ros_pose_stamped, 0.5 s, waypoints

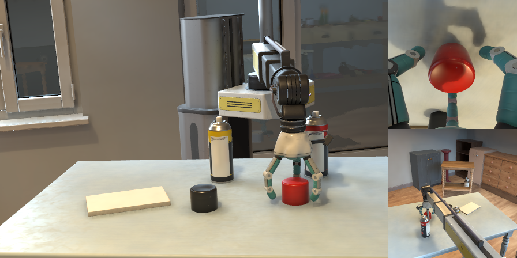R 458 -604 833, 0 0 -100, 35 -94 0, 94, tips 0 -55 147, 48 27 147, -48 27 147. Camera 1058 -1769 1299, -59 77 -23, 80 60 -6
pose: {position: {x: 0.4583, y: -0.6037, z: 0.8334}, orientation: {x: 0.984, y: 0.176, z: -0.001, w: 0.001}}
gripper: {position: 0.0940}
thumb: {thumb_x: 0.0000, thumb_y: -0.0551, thumb_z: 0.1468}
index: {index_x: 0.0477, index_y: 0.0274, index_z: 0.1466}
middle: {middle_x: -0.0477, middle_y: 0.0274, middle_z: 0.1466}

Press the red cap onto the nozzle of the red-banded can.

pose: {position: {x: 0.4584, y: -0.6037, z: 0.8334}, orientation: {x: 0.984, y: 0.176, z: -0.001, w: 0.001}}
gripper: {position: 0.0651}
thumb: {thumb_x: 0.0000, thumb_y: -0.0395, thumb_z: 0.1469}
index: {index_x: 0.0336, index_y: 0.0201, index_z: 0.1465}
middle: {middle_x: -0.0336, middle_y: 0.0200, middle_z: 0.1465}
